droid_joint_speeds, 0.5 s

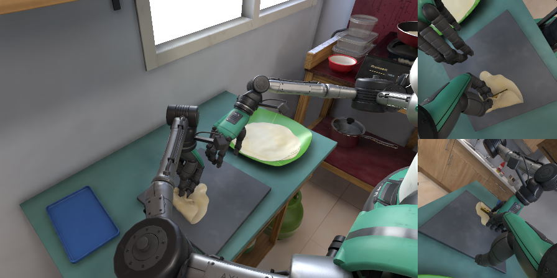R joints 65 42 -62 95 103 -63 -52, 489 -42 67, 0 20 -98, 0 98 20, 72, tips 15 3 124, 21 91 126, 4 90 126, -12 91 122, -27 90 109. L joints 80 28 -77 84 73 -95 -27, 506 120 42, -10 62 -78, -12 77 63, 0, tips 15 -41 123, 23 -56 125, 6 -56 124, -10 -42 57, -21 -41 52. Torso joints 230. Base. Camera 150 411 611, 51 -57 -65, -74 -67 0

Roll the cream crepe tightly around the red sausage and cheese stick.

[0.00, 0.00, 0.00, 0.00, 0.00, 0.00, 0.00, 0.25, 0.000, 0.000, 0.000, 0.000, 0.000, 0.000, 0.000, 0.000, 0.000, 0.000, 0.000, 0.000, 0.000, 0.000, 0.000, -0.13, 0.21, 0.18, 0.17, 0.12, 0.25, -0.10, 1.00, 0.000, 0.000, 0.000, 0.000, 0.000, 0.000, 0.000, 0.000, 0.000, 0.000, 0.000, 0.000, 0.000, 0.000, 0.000, 0.000, 0.000, 0.000, 0.000]
